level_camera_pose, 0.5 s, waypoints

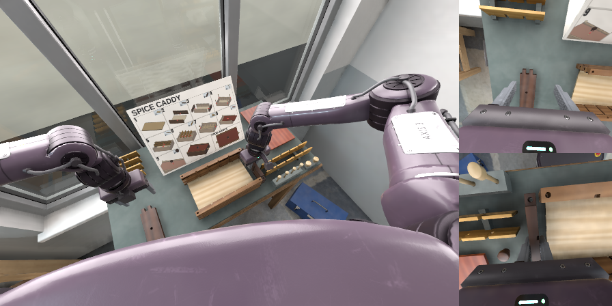R 100 657 344, 0 100 0, -88 0 -48, 16. L -302 563 175, 0 100 0, 88 0 48, 78. Base. Camera 712, 0 85 52, 100 0 0
R525664336500600500412500452016 L424641294500600500588500548078 B500500500

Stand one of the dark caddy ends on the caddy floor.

R524666336500600500410500455000 L425641294500600500588500548078
